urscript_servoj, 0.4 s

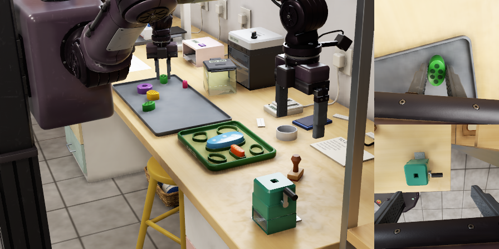R joints 2 126 -1 102 -84 36 103, 380 -482 264, 0 0 -100, 0 -100 0, 110. L joints 100 52 -132 46 -68 28 -26, 526 570 29, 0 0 -100, 92 -38 0, 28. Torso joints 650. Base. Camera -243 -1351 713, 37 84 -39, 91 -42 -4
servoj([0.0429, 2.1982, -0.0108, 1.7725, -1.4652, 0.6211, 1.7898]) # right
rq_move(0) # right
servoj([1.7408, 0.9152, -2.3025, 0.8001, -1.1869, 0.4850, -0.4500]) # left
rq_move(191) # left
set_torso([0.650])
set_base([0.000, 0.000, 0.0000])

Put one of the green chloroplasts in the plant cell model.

servoj([0.0440, 2.1979, -0.0115, 1.7730, -1.4655, 0.6209, 1.7896]) # right
servoj([1.8400, 0.9411, -2.2995, 0.8543, -1.2732, 0.4522, -0.4596]) # left
rq_move(214) # left
set_base([0.000, 0.000, -0.0001])
